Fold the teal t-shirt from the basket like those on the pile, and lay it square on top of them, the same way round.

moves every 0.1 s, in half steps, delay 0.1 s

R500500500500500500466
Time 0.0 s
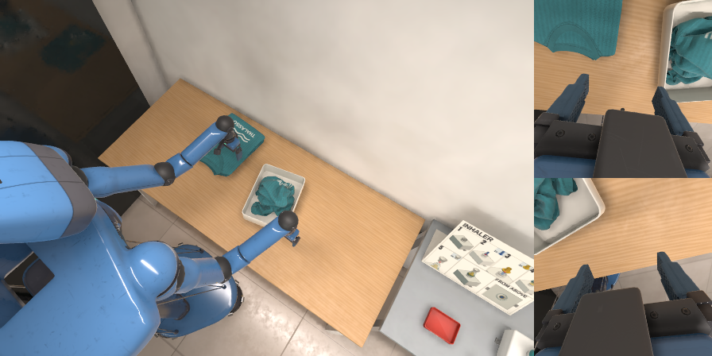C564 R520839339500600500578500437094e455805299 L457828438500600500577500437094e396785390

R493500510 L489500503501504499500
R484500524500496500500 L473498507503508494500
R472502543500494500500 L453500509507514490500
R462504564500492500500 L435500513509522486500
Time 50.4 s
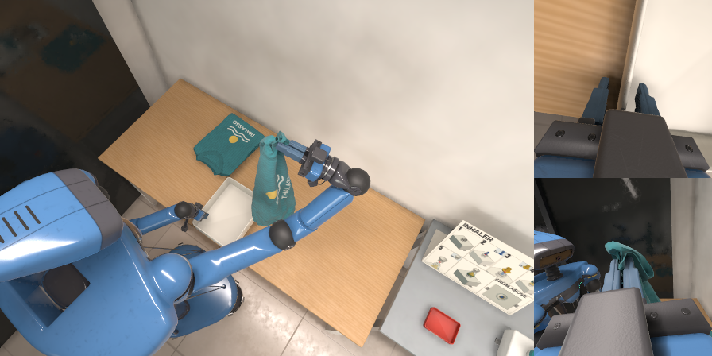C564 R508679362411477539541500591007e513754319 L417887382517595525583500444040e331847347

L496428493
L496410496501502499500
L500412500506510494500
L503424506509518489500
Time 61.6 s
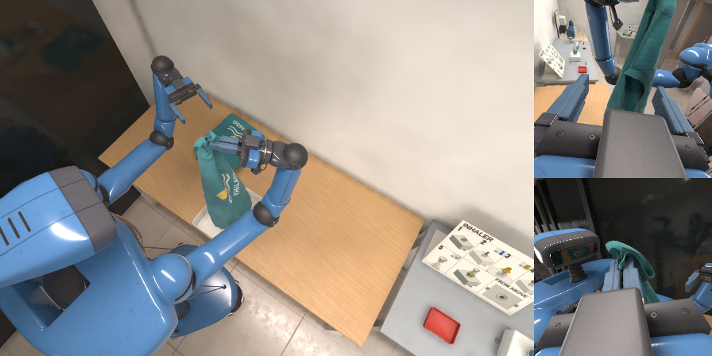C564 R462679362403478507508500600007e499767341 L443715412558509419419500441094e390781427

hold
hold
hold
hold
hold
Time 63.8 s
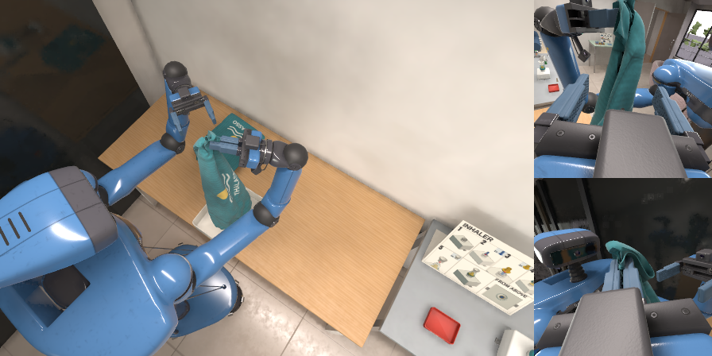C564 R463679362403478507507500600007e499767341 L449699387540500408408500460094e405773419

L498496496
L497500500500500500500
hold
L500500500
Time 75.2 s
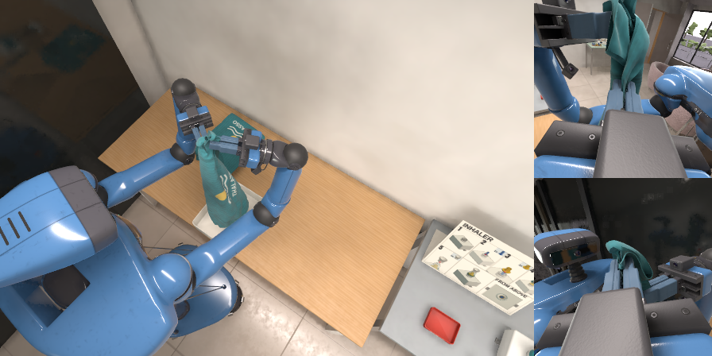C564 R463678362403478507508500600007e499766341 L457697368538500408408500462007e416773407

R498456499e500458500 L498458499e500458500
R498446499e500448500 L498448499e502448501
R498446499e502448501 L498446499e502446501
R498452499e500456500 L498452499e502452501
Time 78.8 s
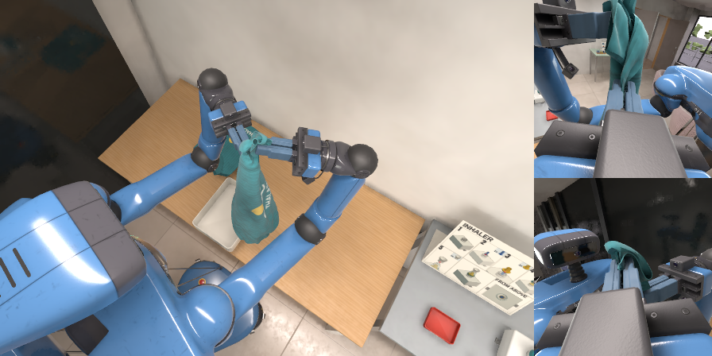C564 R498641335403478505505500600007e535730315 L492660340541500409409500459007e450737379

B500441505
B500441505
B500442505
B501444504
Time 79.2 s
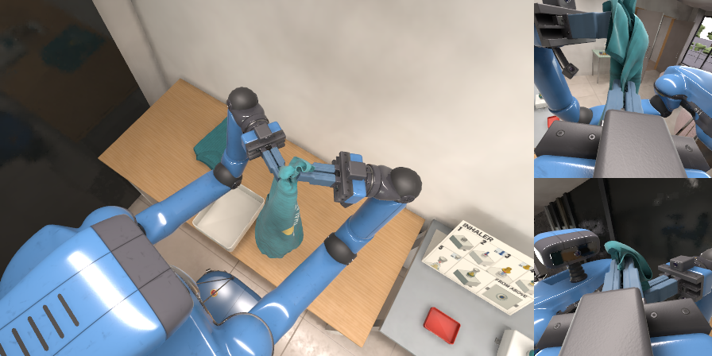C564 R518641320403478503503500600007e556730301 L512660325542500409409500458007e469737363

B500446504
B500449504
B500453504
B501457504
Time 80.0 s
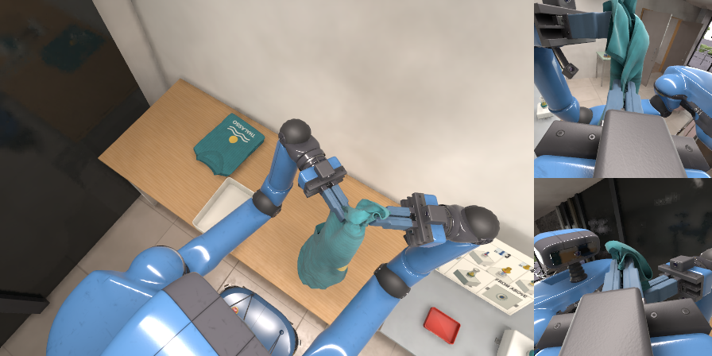C564 R551641298403478501501500600007e588730279 L545660302544500410410500456007e500737340

B500484501
B500491501
hold
hold
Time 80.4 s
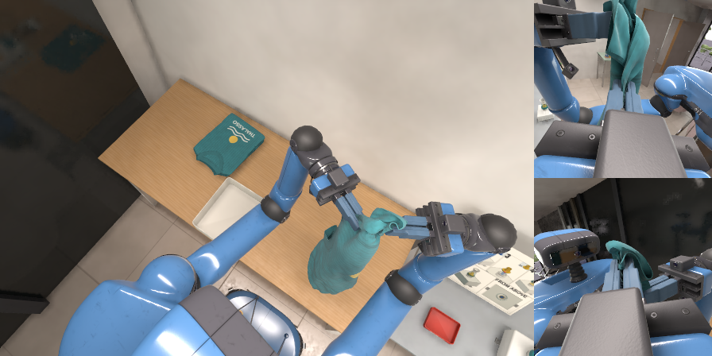C564 R557641294403478500500500600007e594730276 L550660298545500411411500455007e506737336

hold
R496498501
hold
hold
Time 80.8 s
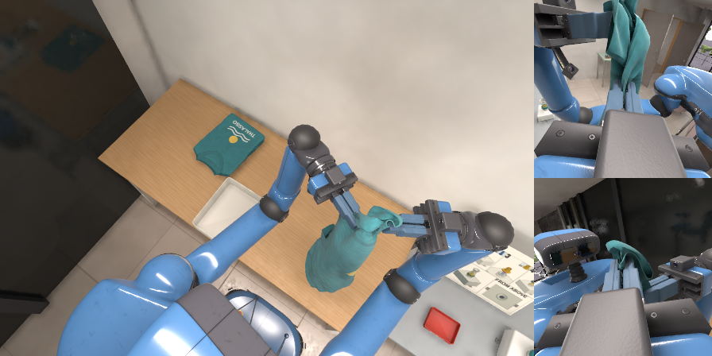C564 R555641295402478500500500600007e594730276 L549660300545500411411500455007e506737336

hold
hold
hold
hold
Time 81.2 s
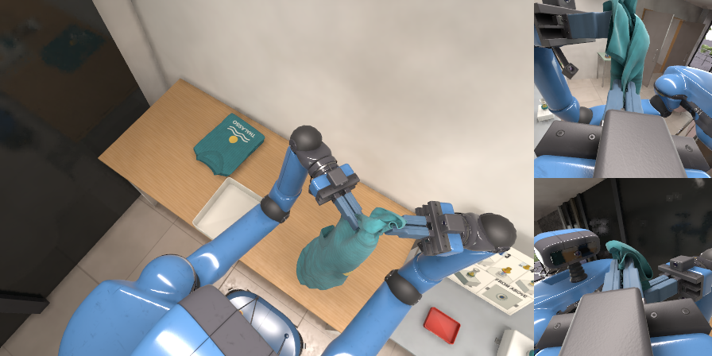C564 R556641294403478500500500600007e594730276 L550660299545500411411500455007e506737336

hold
R499500499500500500540
R500500497500500500540
R501498499500500500540
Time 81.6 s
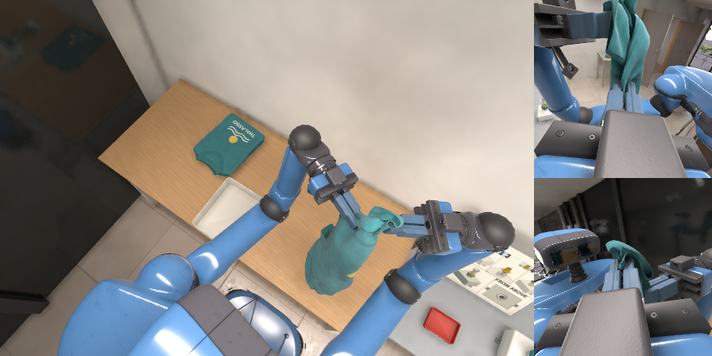C564 R555641295402478500500500600007e594730276 L549660299545500411411500455007e506737336

R501498499500500500540
R499500499500500500540
R497500500500500500532
hold
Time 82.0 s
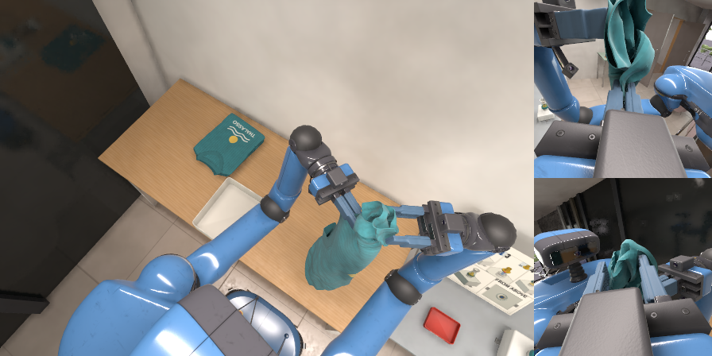C564 R556641294402478501501500600049e594729275 L550660299545500411411500455007e506737336

hold
hold
hold
hold
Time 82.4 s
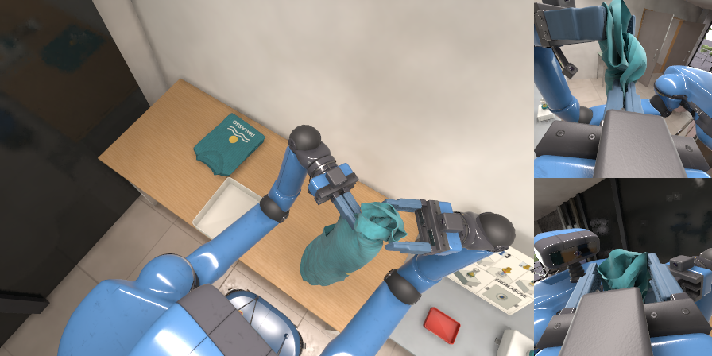C564 R556641295402478501501500600069e594729276 L549660299545500411411500455007e506737336

hold
R497498497
R497498497
hold
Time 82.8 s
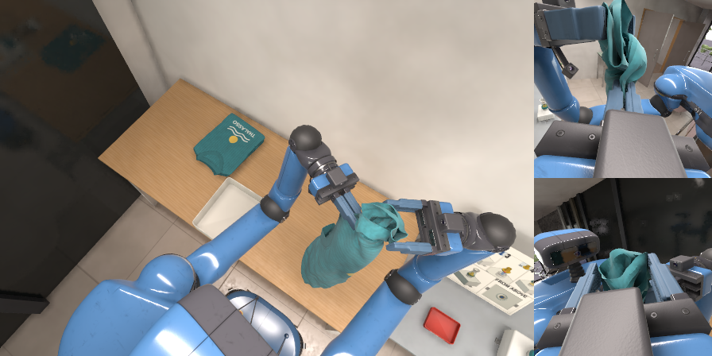C564 R556641294402478501501500600069e594729276 L550660299545500411411500455007e506737336

hold
hold
hold
hold
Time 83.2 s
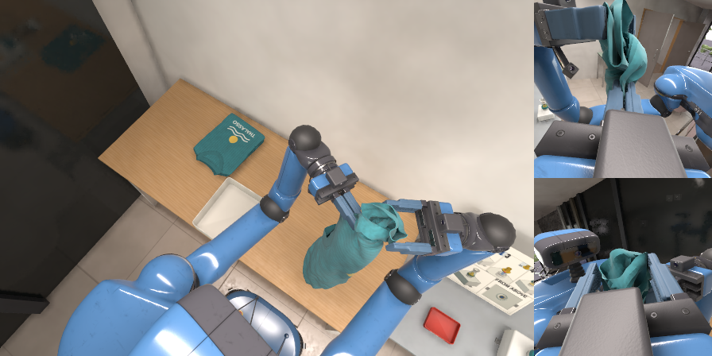C564 R556641294402478501501500600069e594729276 L549660299545500411411500455007e506737336

R518506502501504499524 L497498508499496501500
R542512506500510497500 L494498517496492504500
R568522509499518496500 L496496524494488508500
R585532506500524494500 L498494530493484513500
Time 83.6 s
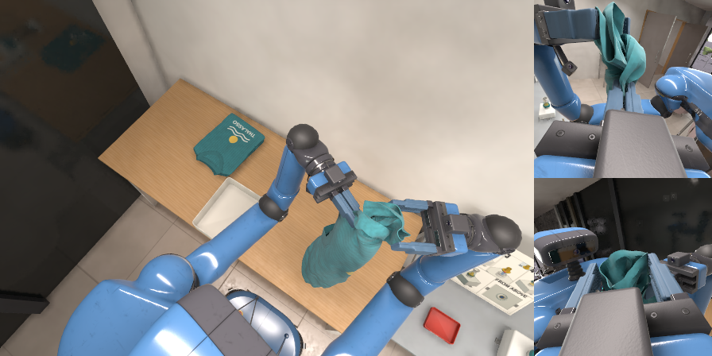C564 R560643295402479504504500600069e596729273 L549660301547500412412498453007e505737337

R586538499499524493500 L501494530489480514500
R575540493499522493500 L506498528484476515500
R562540492497520494500 L507498530482476515500
R557542492497520494500 L505498534482476515500
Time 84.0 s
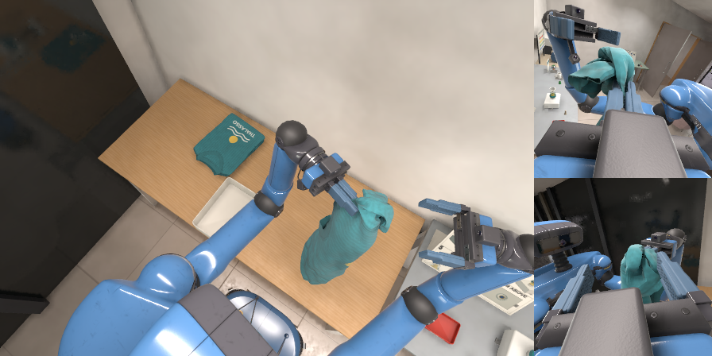C564 R578651295404483521521500598093e604731263 L550660308560499420421484441007e501738340

R552546493497518494500 L507498535482474515500
R552548493497518494500 L510500535482474515500
R554552492496518493500 L511500534482474515500
R554556492499518493500 L511500534482474518500
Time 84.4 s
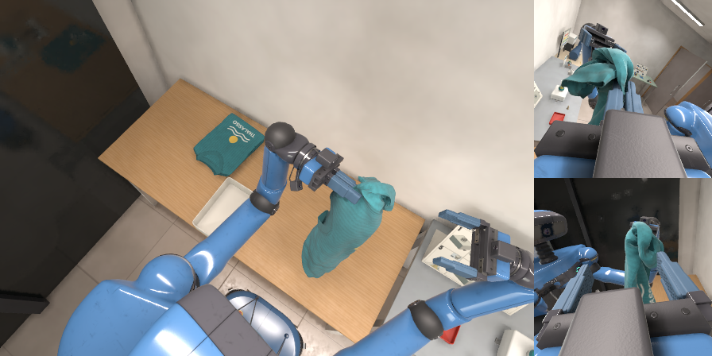C564 R591661294407488535535501594093e608736254 L552660316575497434437467430007e498740343

R550556490499518493500 L513500533482476518500
R544556490497518494500 L513500533482476515500
R537558495497518494500 L511500531482474515500
R533560496497518494500 L510500533483474517500
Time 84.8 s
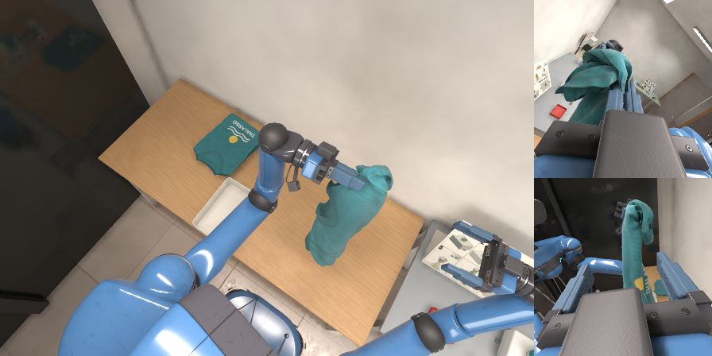C564 R602673292413493548548501588093e610743246 L555660323586499449456449426007e496739344

R527560496497518494500 L511502531483474517500
R520558497496518493500 L513504530482474515500
R514558497496516493500 L514502526480474514500
R507558499497514494500 L514502523479476513500
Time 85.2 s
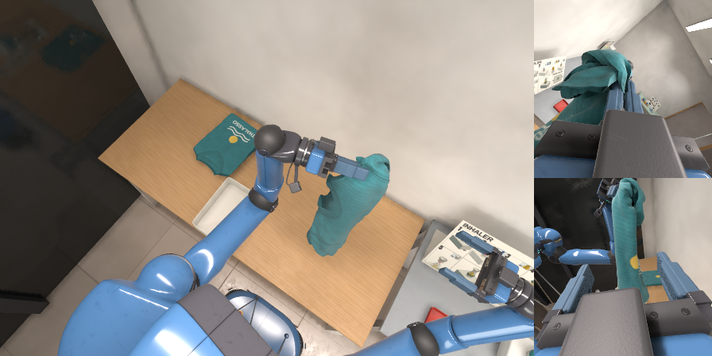C564 R608687291420498560560500580093e609752240 L557661330594505467478435428007e497737344

R503558500497512497500 L513502521479476507500
R501556499496510496500 L511502523477474503500
R501556501496508496500 L510502524476472501500
R503558503496508496500 L510502521476474501500
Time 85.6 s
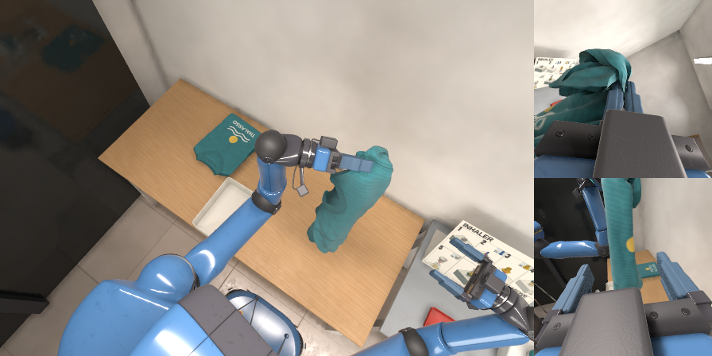C564 R610700291426502567567500574093e606762237 L561661336598507484496422437007e500737342

R500558503496508496500 L511504520476474501500
R499558501496508496500 L511506520476474501500
R500560500496508496500 L511506517476474501500
R500562500496508496500 L511508520475474503500
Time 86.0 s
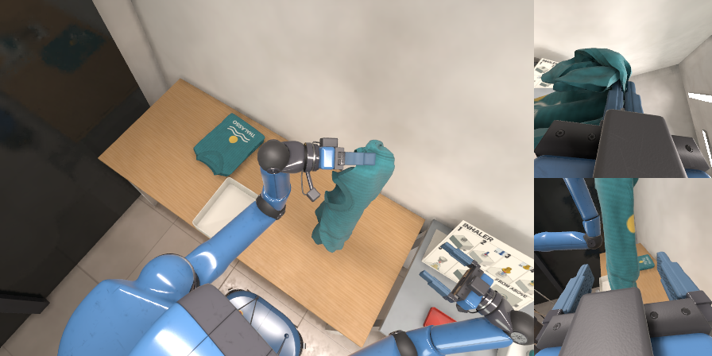C564 R610713292430506572572500570093e601770235 L563662341600507503508412453007e503738338

R499562501497510497500 L508506520476474501500
R499560501497510497500 L506506520477472503500
R501560501496508496500 L506508520476474501500
R504562501494508497500 L504508518476474501500
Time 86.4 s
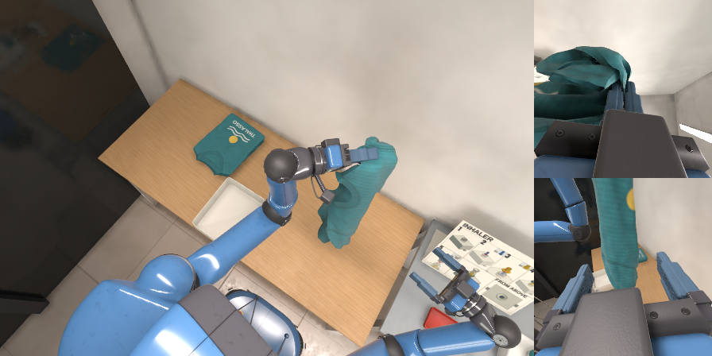C564 R610727292436509576577500564093e595779232 L565664345597511521517405472007e508737333

R504564501494508497500 L504510518476474501500
R501566499496508496500 L504508516476474501500
R501566499496508496500 L504510516476472501500
R500562500496508496500 L506510514477474503500
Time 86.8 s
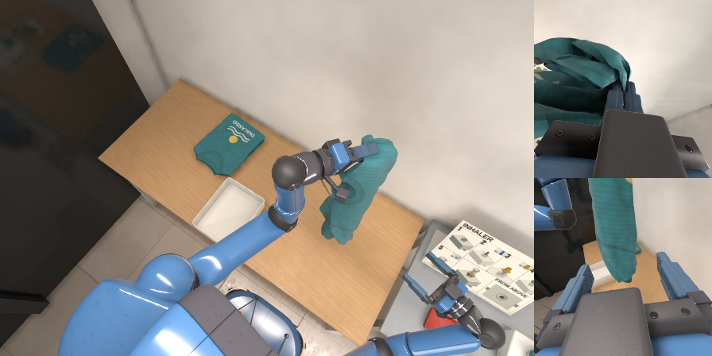C564 R611741293441513580580500559093e588786229 L567667349591518537521402494007e513736328

R500550500497508497500 L504508510480480503500
R500536500497506497500 L500504508487486501500
R499518501 L499502504494492500500
R499506501
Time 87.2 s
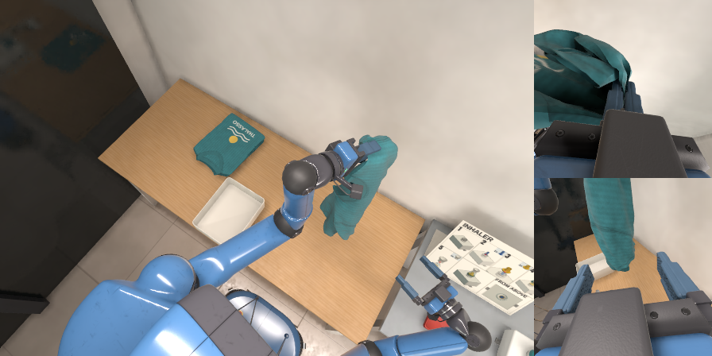C564 R611752293446517582584500555093e582792227 L568669352584525547523403512007e516733323

hold
hold
hold
hold
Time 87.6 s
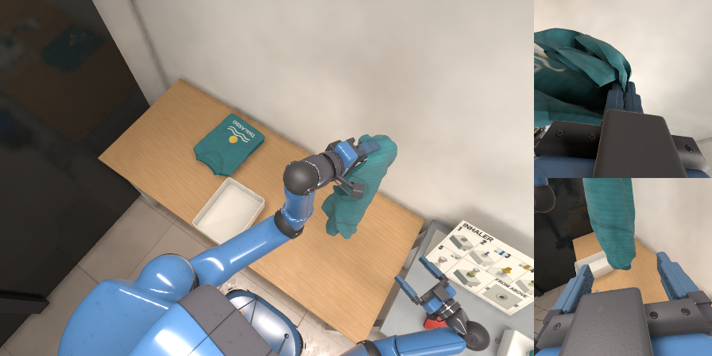C564 R611753293446517582584500555093e582792227 L568669352584526548522403513007e517733323

hold
L501498499
hold
hold
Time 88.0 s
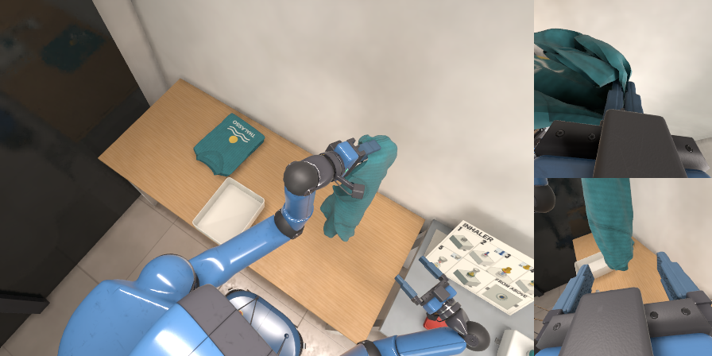C564 R611753293446517582584500555093e582792227 L568669352584526548522403513007e517733323

hold
hold
E505505
E520520
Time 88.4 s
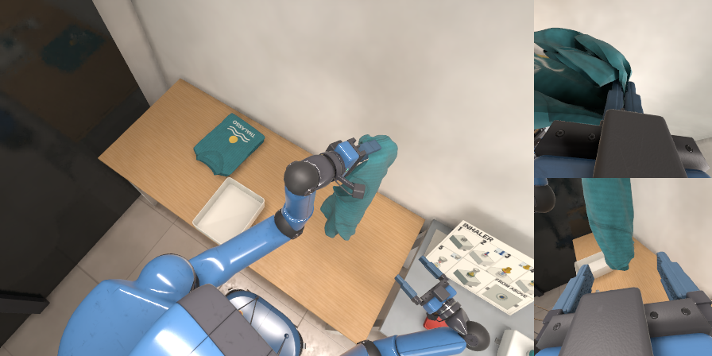C564 R611753293446517582584500555093e582792227 L568669352584526548522403513007e517733323

E537537
E542542
E531531
hold
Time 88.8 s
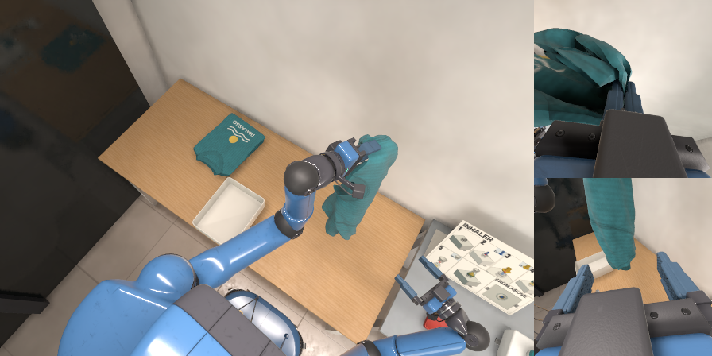C564 R611753293446517582584500555093e582792227 L568669352584526548522403513007e517733323

hold
L497498500
hold
hold
